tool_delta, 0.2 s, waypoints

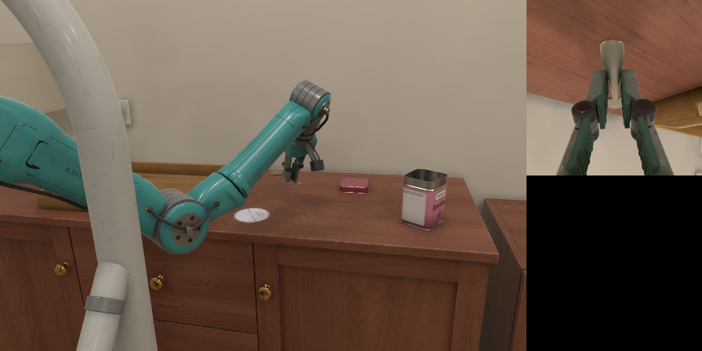R 55 365 1092, -18 87 45, -90 4 -44, 10. Camera 437, -1 32 95, 100 4 0

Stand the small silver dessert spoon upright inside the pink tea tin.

R501497496500501500490
